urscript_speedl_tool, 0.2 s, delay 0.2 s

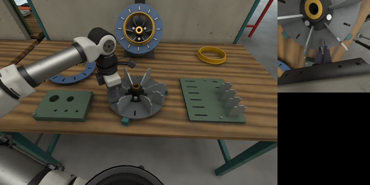R -105 415 378, 0 100 0, 47 0 -88, 5. Base. Camera 500, 0 73 68, 100 0 0

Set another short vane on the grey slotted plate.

speedl(in_tool([-0.001, 0.002, 0.009, 0.00, 0.00, 0.00]), a=5)
rq_move(255)
set_base([0.000, 0.000, 0.00])
